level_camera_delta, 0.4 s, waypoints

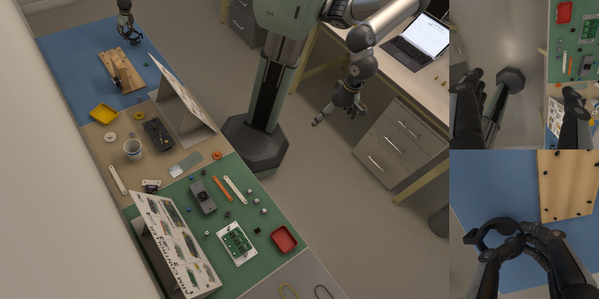R -474 1218 1528, -12 99 -2, -87 -12 -48, 0, tips 0 -7 144, 23 2 146, 0 7 146, -23 2 144. L 454 833 684, 0 100 0, -91 0 -41, 126, tips 0 76 145, 23 -74 147, 0 -74 147, -23 -74 147. Base. Camera 2160, 7 84 53, 100 -8 0

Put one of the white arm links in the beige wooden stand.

R501504500t500517491i500492496m500480489r500491496 L500500500500500500500 B500500500
